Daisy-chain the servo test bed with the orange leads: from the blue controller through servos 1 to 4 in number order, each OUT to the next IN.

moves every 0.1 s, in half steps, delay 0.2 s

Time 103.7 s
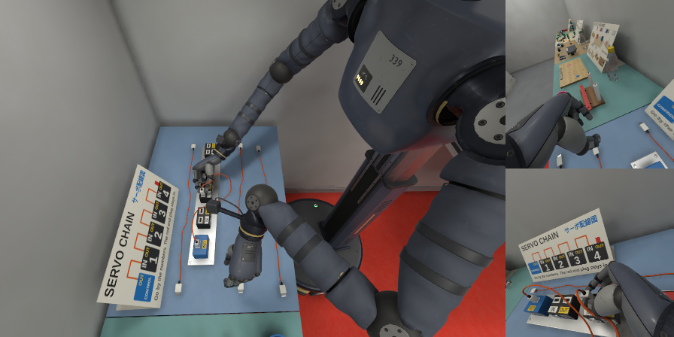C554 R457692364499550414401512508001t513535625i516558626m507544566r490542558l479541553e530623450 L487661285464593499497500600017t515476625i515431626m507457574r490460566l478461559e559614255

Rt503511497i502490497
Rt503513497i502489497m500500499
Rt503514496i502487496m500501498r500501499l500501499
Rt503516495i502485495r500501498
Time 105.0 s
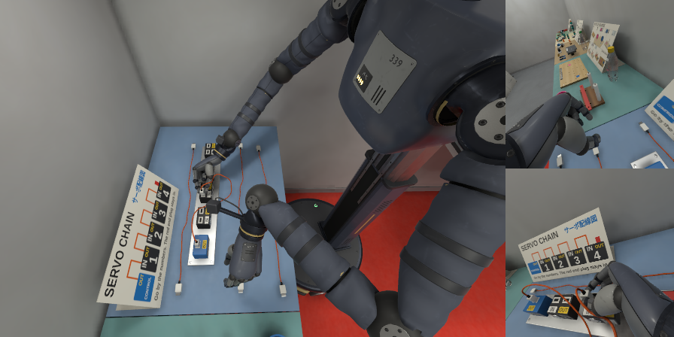C554 R457692364499550414401512508000t514536625i519557626m507545563r490543556l478542551e530623450 L487661285464593499497500600017t515476625i515431626m507457574r490460566l478461559e559614255

R500508500
R500508500
hold
hold
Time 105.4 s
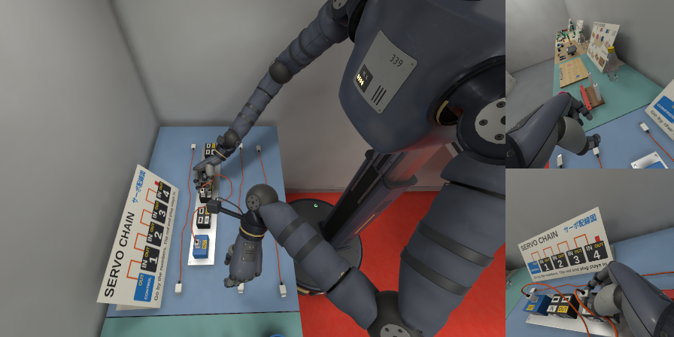C554 R457693364499550413401512508000t514536625i518557626m507545563r490543556l478542551e529623449 L487661285464593499497500600017t515476625i515431626m507457574r490460566l478461559e559614255

hold
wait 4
R502510500t504528489i503475488
R502514500t504533485i504469484
R502516500t505534484i505469483
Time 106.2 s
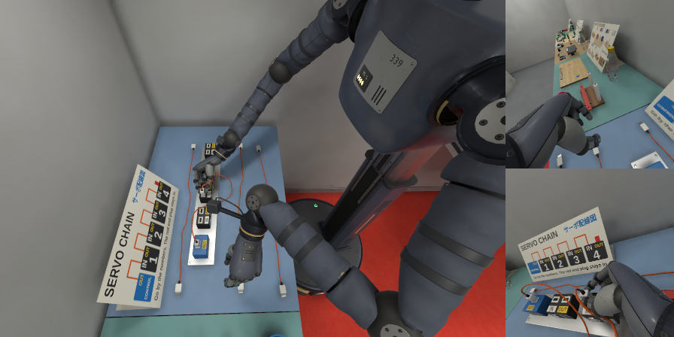C554 R457693364499550413401512508000t514536625i518557626m507545563r490543556l478542551e529623449 L487661285464593499497500600017t515476625i515431626m507457574r490460566l478461559e559614255

R504518501
R504520501
R504522501504498499500
hold
